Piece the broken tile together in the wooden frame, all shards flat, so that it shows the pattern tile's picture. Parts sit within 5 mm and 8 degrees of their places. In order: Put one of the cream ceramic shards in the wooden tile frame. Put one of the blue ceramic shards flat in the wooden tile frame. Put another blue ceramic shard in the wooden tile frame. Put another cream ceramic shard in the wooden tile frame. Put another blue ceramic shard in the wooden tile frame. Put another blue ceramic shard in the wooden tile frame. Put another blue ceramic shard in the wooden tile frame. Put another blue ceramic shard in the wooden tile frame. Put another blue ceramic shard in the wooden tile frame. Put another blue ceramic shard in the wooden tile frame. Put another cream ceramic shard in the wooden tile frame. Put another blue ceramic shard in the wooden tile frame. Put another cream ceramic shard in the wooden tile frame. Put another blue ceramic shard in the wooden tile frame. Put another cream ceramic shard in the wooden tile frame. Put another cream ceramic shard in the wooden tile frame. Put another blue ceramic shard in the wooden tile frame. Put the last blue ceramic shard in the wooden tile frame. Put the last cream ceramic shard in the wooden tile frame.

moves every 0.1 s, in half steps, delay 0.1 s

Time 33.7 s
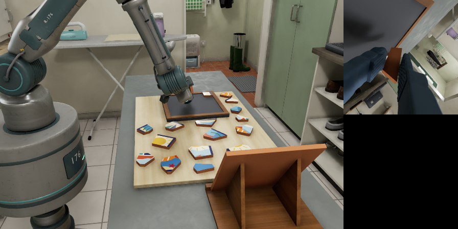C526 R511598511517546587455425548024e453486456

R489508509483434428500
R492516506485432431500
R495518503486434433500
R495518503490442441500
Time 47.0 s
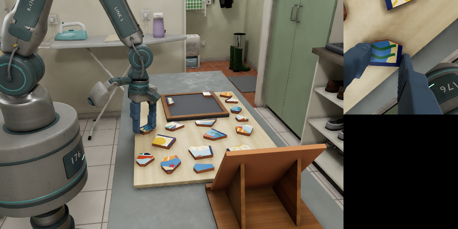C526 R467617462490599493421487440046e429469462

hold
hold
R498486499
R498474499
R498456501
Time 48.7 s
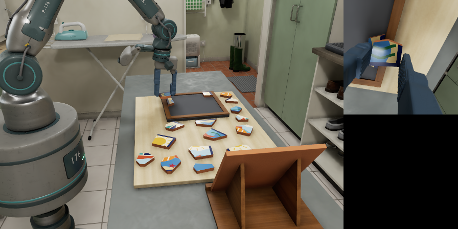C526 R485605517487599497402486488046e432474484

R527512585502524499500
R516512553502516499500
R509506526502508499500
R502502507
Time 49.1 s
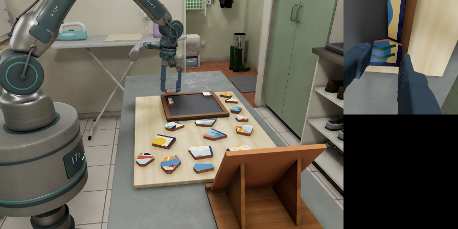C526 R490608532487599499401487503046e437481493

hold
R498498499
hold
hold
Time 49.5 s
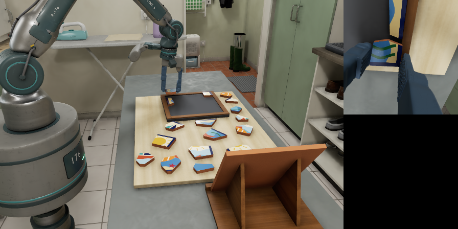C526 R490608533487599500401487503046e437482494

R499506496
R499514496
R499520496
R499518498
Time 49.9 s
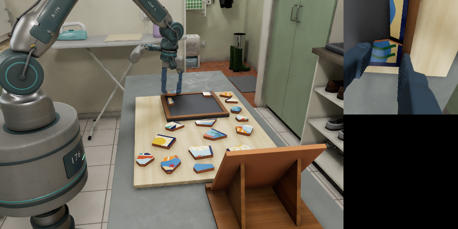C526 R490610533487599500401487503046e438483494

R495512494
R493504494
R493502494
hold
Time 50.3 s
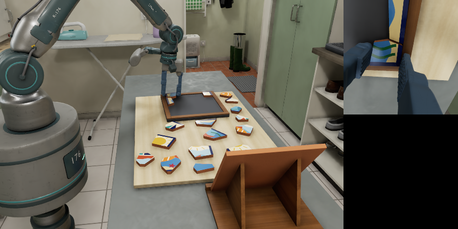C526 R490612532487599500401487503046e439483495

hold
R498498499501502498514
R498498499501502498503
R498496499500500500500
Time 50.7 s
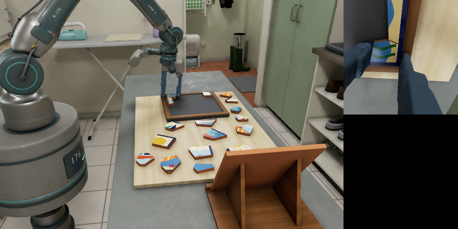C526 R490613532487599500401487504047e439484495

R499496498
hold
hold
hold
hold
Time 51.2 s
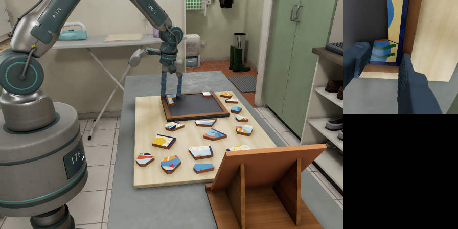C526 R490613532487599500401487503049e439484495

hold
R496490499
R498480499
R498468499
R505462497500502500503
R524464495500510500500
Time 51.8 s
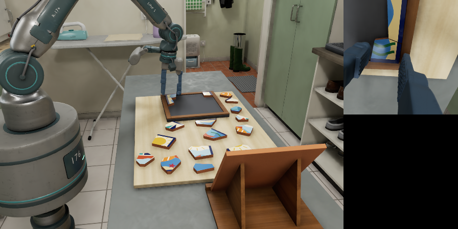C526 R490610532487599500401487503049e438482494

R550472492500518500500
R582484489500528500500
R608494486500536500500
R621498485502542499500
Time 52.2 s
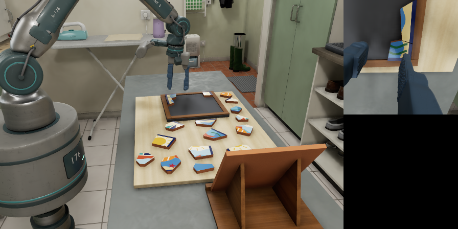C526 R499605531487599501402487515052e441484492

R623498484502542499500
R622496484501542498500
R623498484501542498500
R621502485501542498500
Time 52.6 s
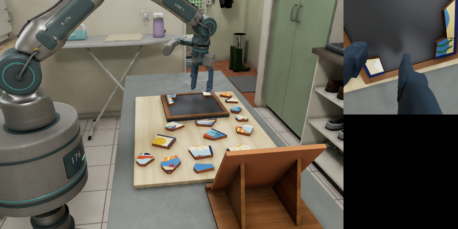C526 R521605529487599505409486539052e455497491

R617506486501540498500
R600514487501534498500
R576522489501526496500
R546520493501516496500
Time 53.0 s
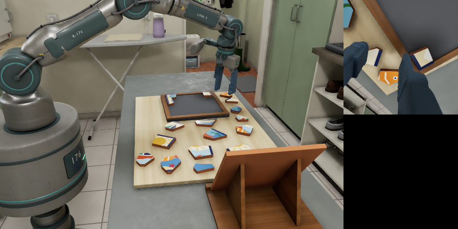C526 R546606527489599508424486563052e469516490

R524510497501508496500
R506502500
hold
hold
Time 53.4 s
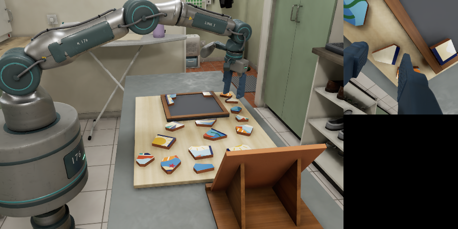C526 R555610526491599510431487571052e473525489

R499496498
hold
hold
R497510497500502500500
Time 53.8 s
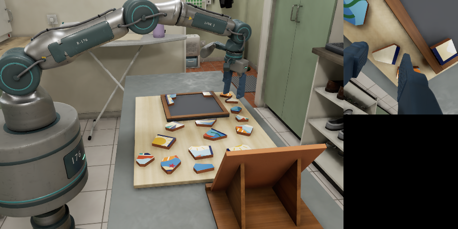C526 R555610526491599510431487571052e472525489

R499522498
R499530498
R498526499
R496518499
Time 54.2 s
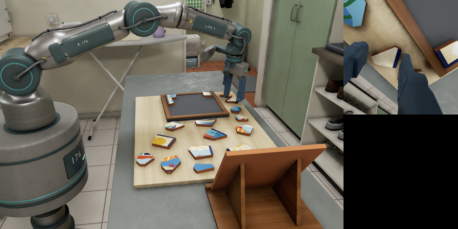C526 R555614526491599510431487571052e473527489

R496510499
R499502498
hold
R499496496
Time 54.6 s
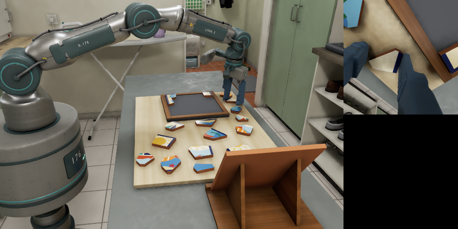C526 R555617526491599510431487571052e474528490

hold
R497496497500500500490
hold
hold
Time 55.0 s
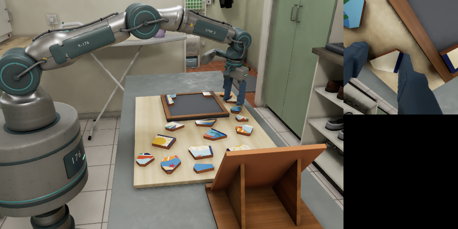C526 R556617525491599510431487571052e474529489

hold
hold
R496498499500500500494
hold
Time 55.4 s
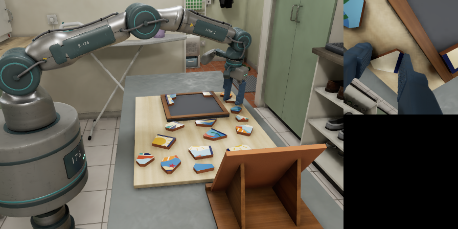C526 R556617525491599509431487571046e474529489

hold
hold
R497486497
R497472497
R496452499
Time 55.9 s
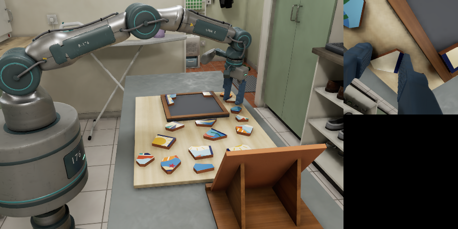C526 R556616525491599509431487571046e474529490

R492444500500502500500
R475448507500512500500
R456462516500524500500
R429476529500538500500
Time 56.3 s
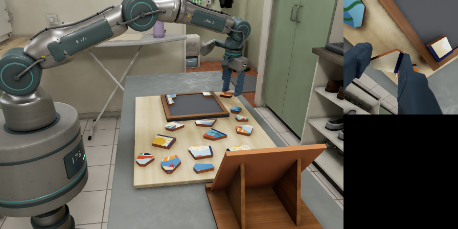C526 R553607526491599510435487575046e471522489

R412488539500550500500
R402498542500554500500
R405502541502554501500
R417508534502546501500
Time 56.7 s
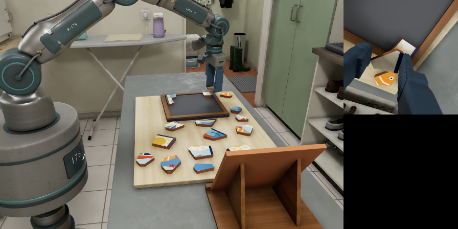C526 R536605534496599511464488593046e460504492

R434512526502536501500
R460510515500522500500
R479506506500512500500
R491500502
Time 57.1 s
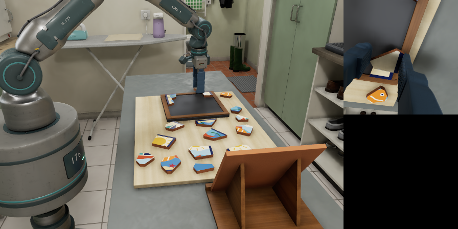C526 R524608539499599512486488598046e452495494

hold
hold
hold
R499504498
R501512498500498500500
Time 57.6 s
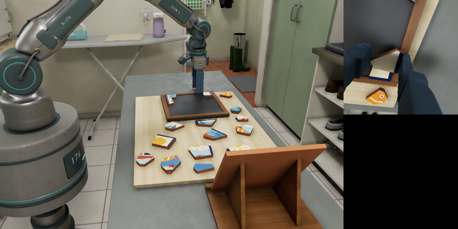C526 R524608539498599513487487598046e452495494

R501518498
R498518499
R499512498
R501504496
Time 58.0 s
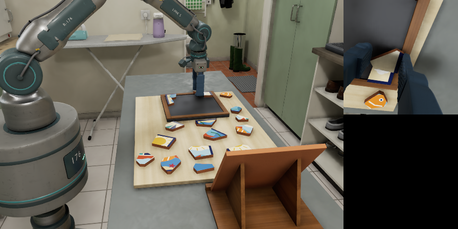C526 R524612539498599512486487598046e453497495

R502502494
R499504496
hold
R498498499500500500514
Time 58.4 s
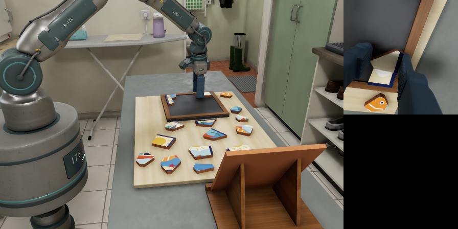C526 R525613539498599512486487598046e454498495

R498498499500500500503
hold
hold
hold
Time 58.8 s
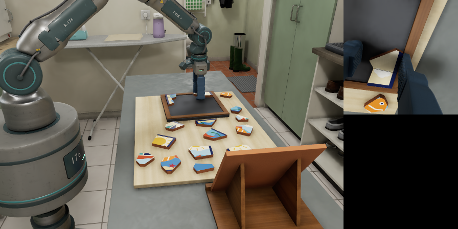C526 R525614539498599512486487598054e454498495

hold
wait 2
R499488498
R499478498
R499464498
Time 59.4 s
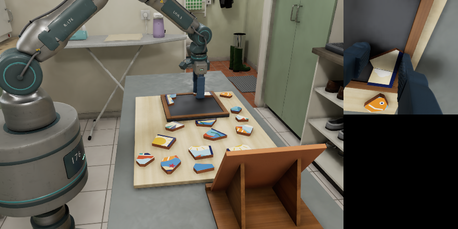C526 R525613539498599512486487598049e454498495

R498458491501498498481
R501462469502490499500
R505472439502480501500
R514484402501468502500
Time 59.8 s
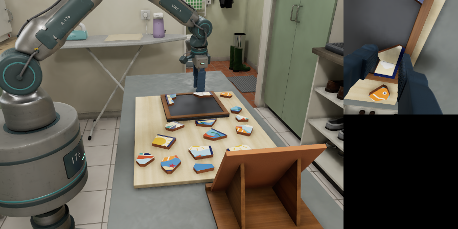C526 R525606535498599513482487597031e452494492

R518492376502458501500
R520498362502454501500
R519496358501454502500
R518498359501452502500
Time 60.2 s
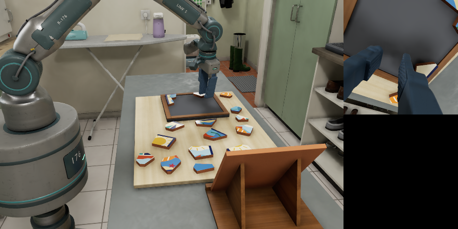C526 R529605511494599514455485588030e454491481

R519498358499452502500
R519498358499452502500
R519498358499454502500
R519498356499454502500
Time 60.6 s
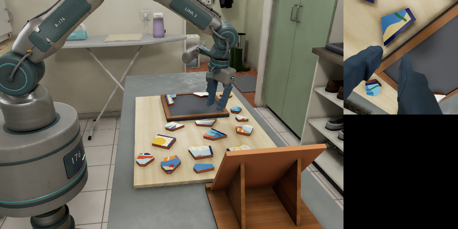C526 R534605483488598513429482568030e459493468

R519498358499452504500
R519498356499452504500
R519500358499452504500
R519498358498454501500
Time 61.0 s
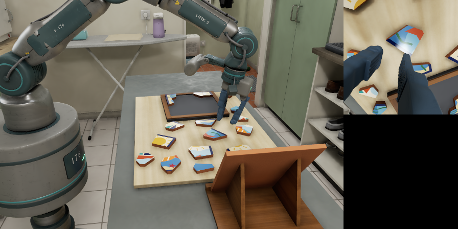C526 R538605458483598510412480544030e464499455

R519498358498452501500
R520500360497454503500
R518508366497456503500
R517516386497462503500
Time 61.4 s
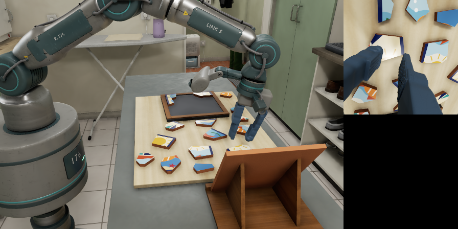C526 R543605425478597503403478509030e468508442

R512522410498470501500
R508520446496480501500
R502514473496490499500
R500504494
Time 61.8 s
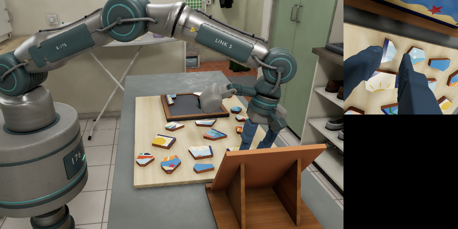C526 R546609409476597499403476491030e472519434

hold
hold
hold
hold
hold
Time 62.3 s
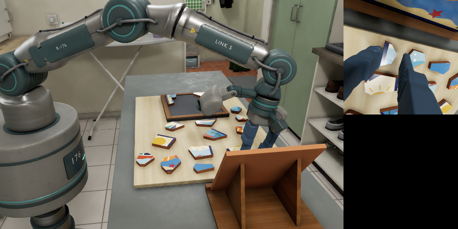C526 R546610409477597498403477491030e472519434

R498496506
hold
hold
hold
R498510501
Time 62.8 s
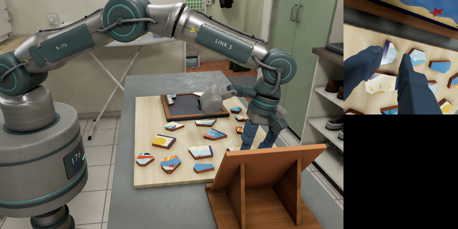C526 R546610409477597498403477491030e472519434

R498522499
R498530499
R498526499
R496520501
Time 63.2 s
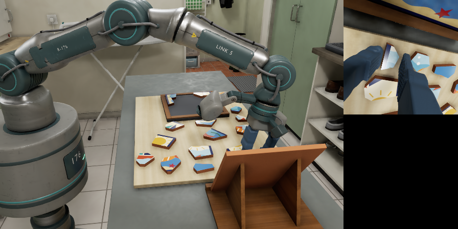C526 R546614409477597498403477491030e473521434

R498510501
hold
R499498502
hold
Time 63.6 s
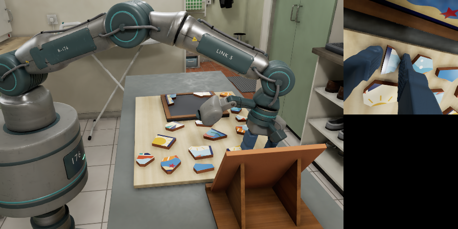C526 R546617409477597498403477491030e474523434

R499498502500500500489
hold
R498498501
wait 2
R498498501500500500495
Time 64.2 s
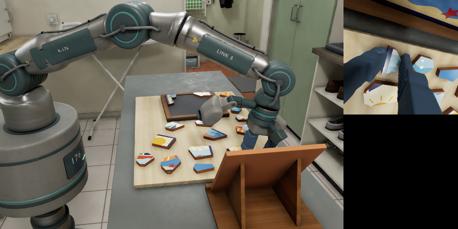C526 R546617409477597498403477491024e474523434

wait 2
R498486501
R497472503
R497454503
R493444508500498500500
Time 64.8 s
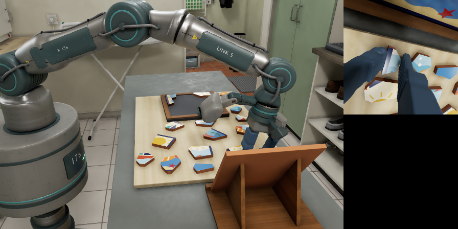C526 R546614409477597498403477491024e474522434

R490448528500488500500
R483462558500478500500
R477478593498466499500
R470490618498458499500
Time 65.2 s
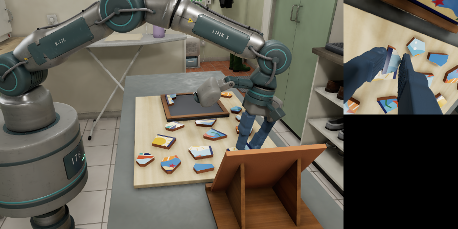C526 R544605416478597496405477481024e471514437

R466496632499452502500
R465496634499450502500
R465496634502450501500
R465496634502450501500
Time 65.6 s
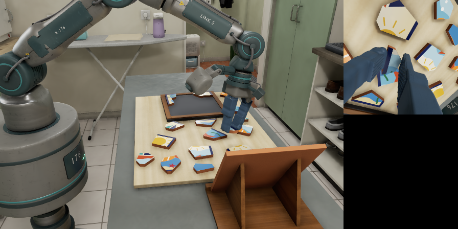C526 R538605439480597488414477454024e465501452

R466498632502450501500
R467498634500450500500
R466498632500452500500
R465496634500452500500
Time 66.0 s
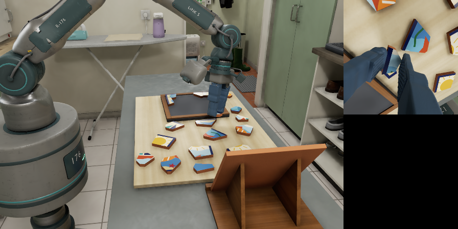C526 R531605469486597481439476424024e459494467

R466498632502450501500
R466496632502450501500
R466496632502450501500
R466498632502452501500
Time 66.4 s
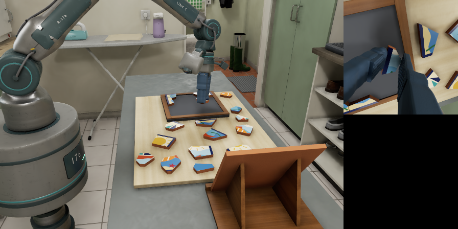C526 R525605492492597478465476409024e453491482

R468500630502452501500
R468504624502454499500
R473508607502460499500
R476514583501468498500
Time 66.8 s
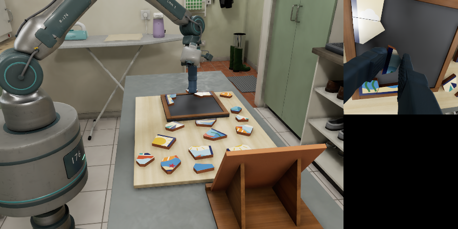C526 R518606522500597476501476403024e448492495

R485512550502480501500
R493506525502490501500
R498500506
hold
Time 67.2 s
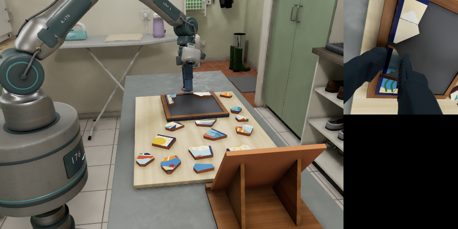C526 R515608531503597477514477404024e446494501

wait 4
R497496495
hold
hold
hold
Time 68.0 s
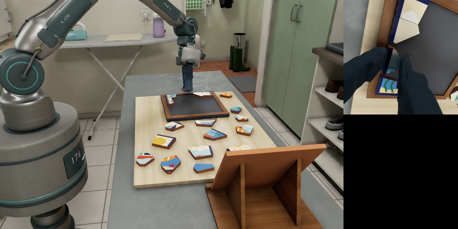C526 R515608531503597477513477404024e446493501

R499506498
R499514498
R499520498
R498518499
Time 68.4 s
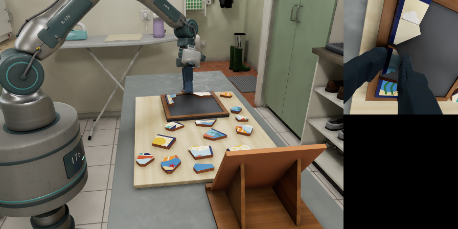C526 R515610531503597477513477404024e447494502

R499510496
R502504494
R502500494
hold
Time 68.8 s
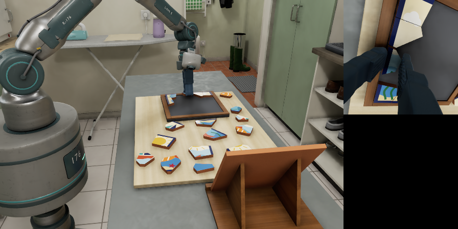C526 R516613530503597477513477404024e448496502

hold
R499498498500502500515
R499498498500502500504
hold
hold
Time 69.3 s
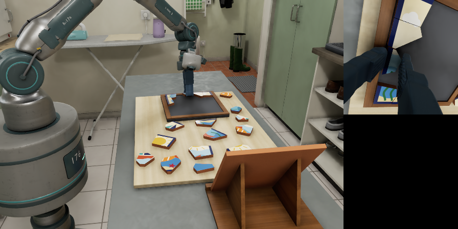C526 R516613530503597477513477404024e448496502

hold
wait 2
R496488499
R496480499
R499468498
